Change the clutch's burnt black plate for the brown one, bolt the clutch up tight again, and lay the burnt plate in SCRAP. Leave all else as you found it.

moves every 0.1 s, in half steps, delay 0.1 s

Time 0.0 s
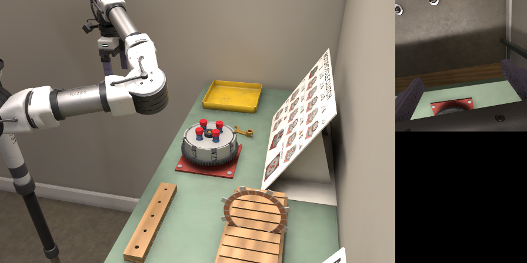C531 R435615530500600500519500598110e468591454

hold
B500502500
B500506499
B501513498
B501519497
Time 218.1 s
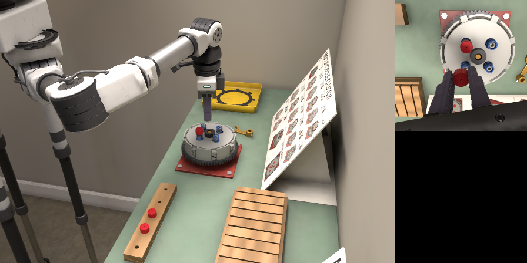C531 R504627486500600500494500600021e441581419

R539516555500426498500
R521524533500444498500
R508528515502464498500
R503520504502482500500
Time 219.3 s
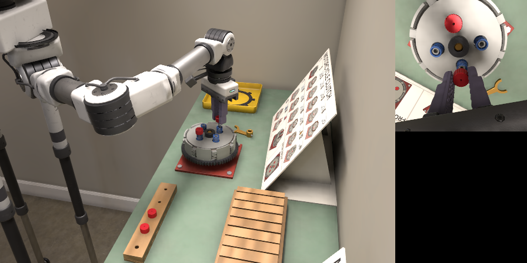C531 R511638496500600500443500582021e453588427

R500516498
R502510498
hold
hold
R502490498
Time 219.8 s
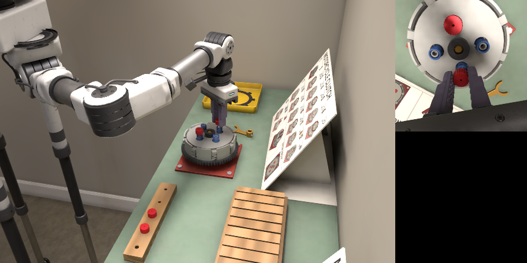C531 R511639496500600501443500582021e453589426

R504470497
R502458500
R500462502
R500480502
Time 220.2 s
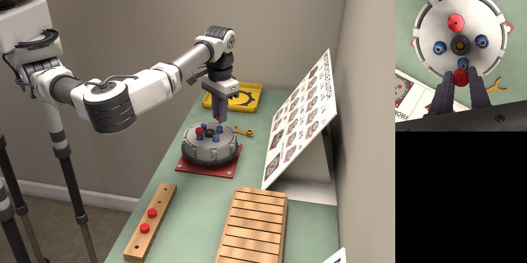C531 R512636495500600500443500582021e453586427

R500498502
hold
hold
hold
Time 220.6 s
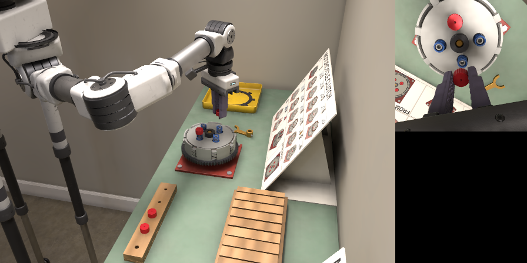C531 R512632496500600500443500582021e453585427

R498516502
R497532505
R498532502
R498526500
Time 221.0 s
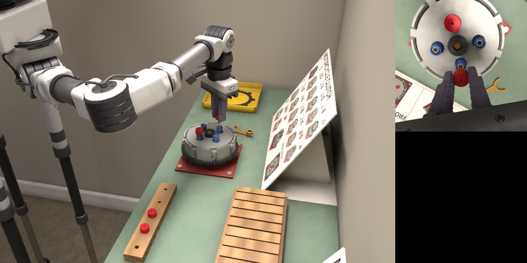C531 R511636496500600500443500582021e453587427

R498524500
R500520500
R502514502
hold
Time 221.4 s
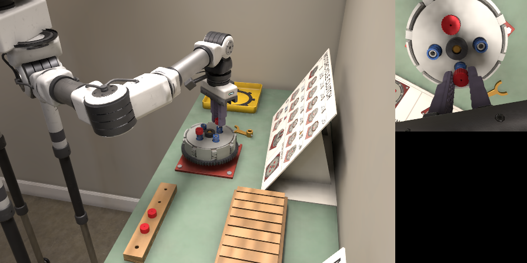C531 R511640496500600500443500582021e453589427

hold
R502500500
R502486500
R500472500
R498464498
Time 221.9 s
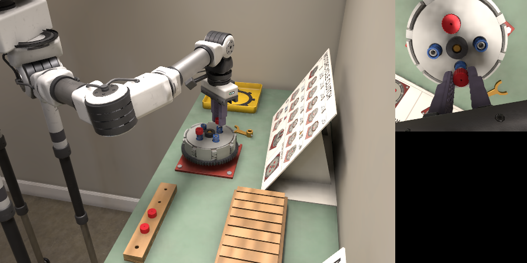C531 R511639496500600500443500582021e453588427

R498468498
R500478498
hold
R500502500
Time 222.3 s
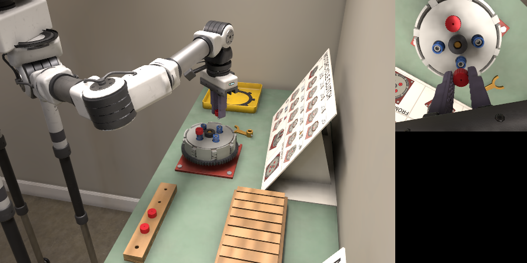C531 R511632496500600500443500582021e453585427

hold
hold
hold
R500518500
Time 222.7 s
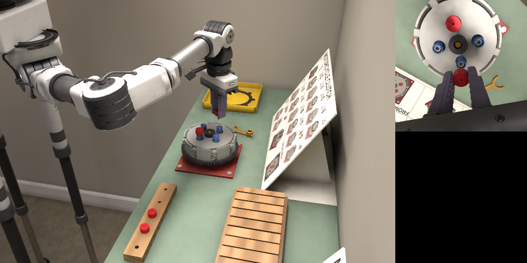C531 R511632496500600500443500582021e453585427

R502534500
R502532500
R500524502
R498520502
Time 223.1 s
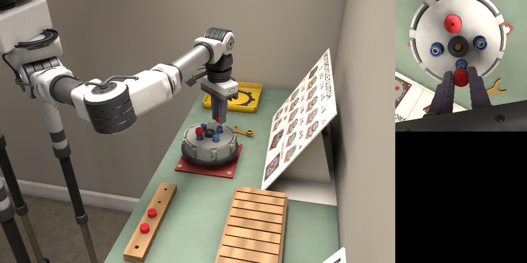C531 R511637496500600500443500582021e453588427

R498518502
R500514500
R498512500
hold
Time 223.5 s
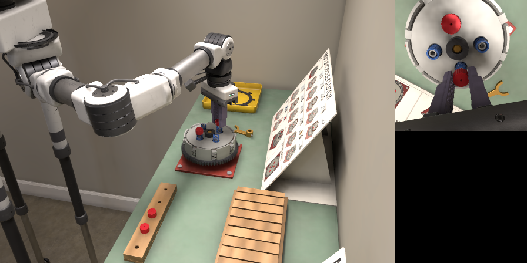C531 R511641496501600500443500582021e453589427

hold
R496502501500550502500
R496502503500598502500
R496502503500616502500
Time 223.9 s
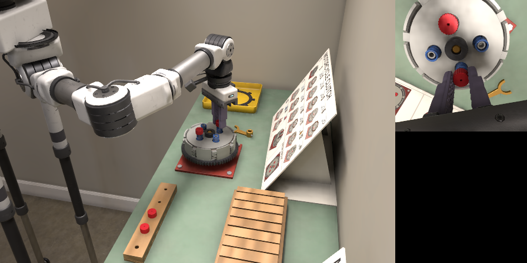C531 R512641496501600500456500590021e453589427

R496502503500618502500e498494498
R496502503500620500500
R496502503500620502500
R496502503502618502500
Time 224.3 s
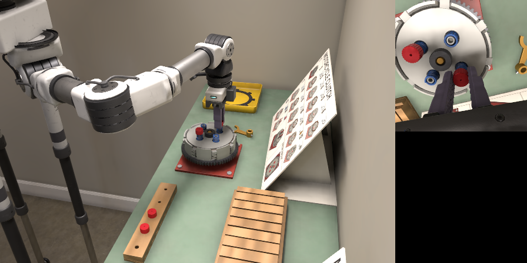C531 R512641496501600500541500591021e453587427

R496502501502618500500
R496502501502620500500
R496502501502620500500
R496500501502618500500
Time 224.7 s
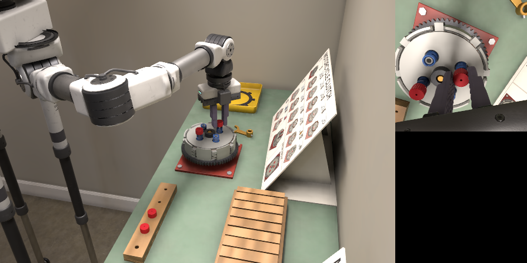C531 R512641496501600500597499525021e453583427

R498500502502618500500e498490500
R498502500500620500500
R498502500500620500500
R498502500502618500500
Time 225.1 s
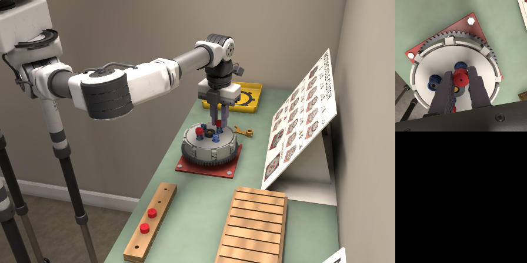C531 R512641496500600500586499450021e453580428

R496502503500618500500
R496504501500620500500
R496504501502620500500
R496502501500618502500
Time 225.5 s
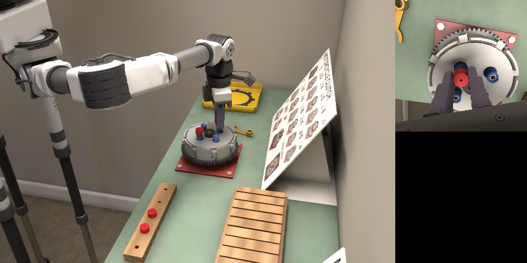C531 R512641496500600500504500400021e452575428

R496502501500618502500
R496502503500620500500
R496500503500620502500e497478507
R496500503502618502500e500506498
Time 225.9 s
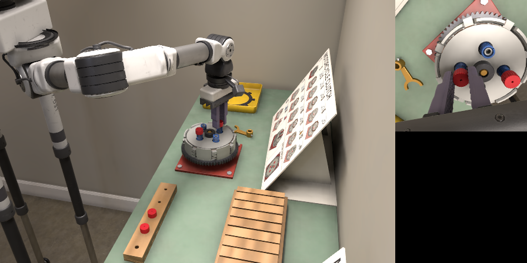C531 R511641496500600500424500435021e451569430

R496502503502612502515e499508496
R496502501502584502514
R498502500500548500500
R498502500500522500500
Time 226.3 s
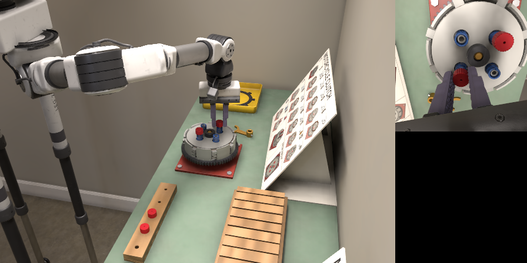C531 R511641496500600500400500507023e451568430

R500500502500500500500
R500500502500452500500
R500498502500406500500
R500500500500386502500e504534489
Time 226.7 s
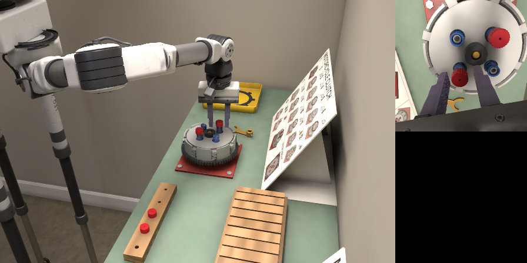C531 R511642496500600500400500501035e451568430

R500500500500382500500
R500500500500382500500
R500498500500382500500
R500500502500382500500
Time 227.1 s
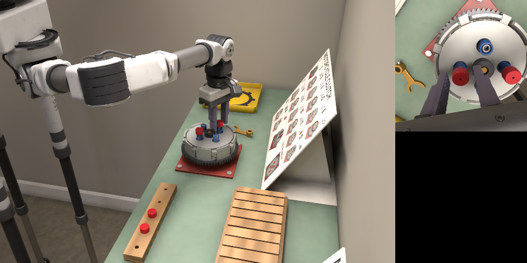C531 R511641496500600500435500424035e452575429

R500500502500382500500
R500500502500382500500
R500500500500382500500
R500500500500382500500
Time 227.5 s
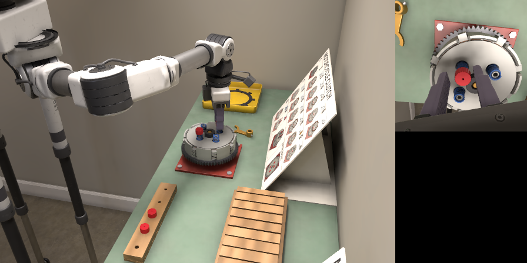C531 R511641496500600500519500402035e453579428

R500502500500382500500
R500502498500382500500e501526496
R500500498500382500500
R500500500500382500500
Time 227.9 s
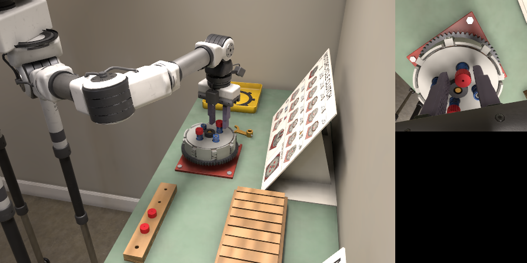C531 R511641496500600499583500444035e453584427

R500500500500382500500
R500502500500382500500
R500502500500382500500
R500500500500382500500
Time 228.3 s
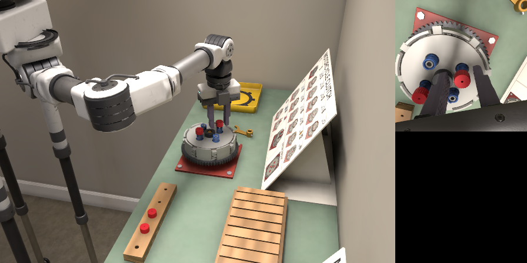C531 R511642496500600500596500529035e453587427

R500498500500382500500
R500500500500382500500
R502500498500382500500
R502500498500382500500
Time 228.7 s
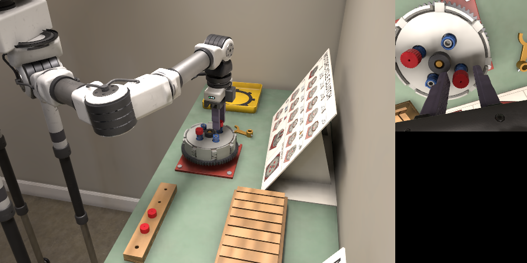C531 R511642496500600501527499596035e453589427

R500500500500388500466
R500500500500418500500e502510502
R500502500498454500500
R500502500498480500500
